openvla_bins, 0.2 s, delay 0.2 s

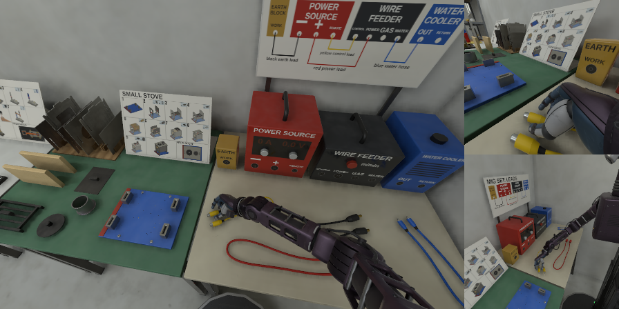R -64 215 716, -59 67 45, -33 -70 63, 16, tips 13 19 105, 13 60 106, 5 36 62, -8 34 55, -18 32 50. Base. Head 7 48. Camera 701, 0 -66 -75

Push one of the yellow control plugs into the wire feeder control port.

128 129 129 130 129 127 51 128 128 128 128 128 128 128 128 128 128 128 128 128 128 128 128 128 128 128 128
